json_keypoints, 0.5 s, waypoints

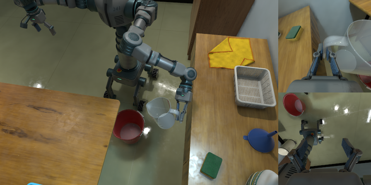R 395 -281 1026, 0 0 -100, 0 -100 0, 96. L 595 577 885, 89 10 -44, -4 -95 -30, 8. Base. Camera 965 563 1712, -46 -23 -86, -36 93 -6
{"right": {"points": [395.0, -281.0, 1145.9, 394.6, -222.5, 1026.1, 394.5, -338.5, 1025.6]}, "left": {"points": [487.8, 566.0, 937.9, 594.1, 563.9, 880.6, 595.4, 591.1, 889.0]}, "base": [0.0, 0.0, 0.000]}

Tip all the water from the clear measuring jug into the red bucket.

{"right": {"points": [394.9, -280.0, 1146.3, 394.5, -221.5, 1026.5, 394.3, -337.5, 1026.1]}, "left": {"points": [460.6, 684.3, 996.6, 567.0, 689.8, 940.6, 564.6, 709.7, 941.5]}, "base": [0.0, -0.1, 0.000]}
